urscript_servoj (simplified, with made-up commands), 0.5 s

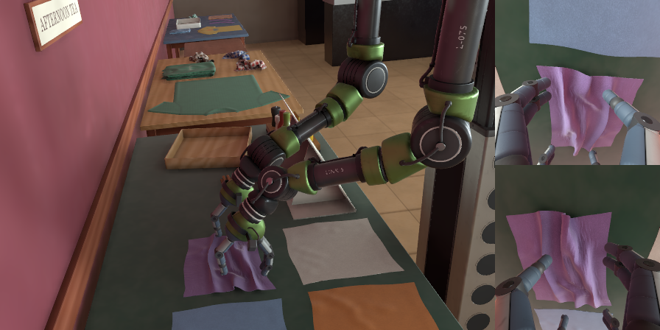R joints -24 -4 77 -32 -34 -135, 471 -87 55, 10 0 -99, -99 0 -10, 77, tips 0 -48 146, 12 48 147, -12 46 147. L joints -27 -4 77 -34 -35 -132, 468 73 53, 10 0 -99, 99 0 10, 77, tips 0 47 145, 12 -47 147, -12 -47 147. Torso joints 840. Base. Camera 513 968 743, -7 -90 -42, -99 11 -7
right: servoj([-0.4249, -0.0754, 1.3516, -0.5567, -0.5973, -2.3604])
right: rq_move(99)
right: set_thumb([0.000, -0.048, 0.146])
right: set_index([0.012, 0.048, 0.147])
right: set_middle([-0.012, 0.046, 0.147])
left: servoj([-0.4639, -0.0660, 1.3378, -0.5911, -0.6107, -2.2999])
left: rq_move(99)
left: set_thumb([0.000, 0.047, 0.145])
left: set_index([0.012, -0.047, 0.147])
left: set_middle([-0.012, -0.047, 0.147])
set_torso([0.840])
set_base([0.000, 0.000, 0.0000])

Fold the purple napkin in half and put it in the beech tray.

right: servoj([-0.4084, -0.0908, 1.3785, -0.4886, -0.6303, -2.4342])
right: rq_move(142)
right: set_thumb([0.000, -0.038, 0.146])
right: set_index([0.012, 0.037, 0.147])
right: set_middle([-0.012, 0.035, 0.147])
left: servoj([-0.4690, -0.0731, 1.3576, -0.5289, -0.6547, -2.3484])
left: rq_move(149)
left: set_thumb([0.000, 0.037, 0.146])
left: set_index([0.012, -0.037, 0.147])
left: set_middle([-0.012, -0.038, 0.147])
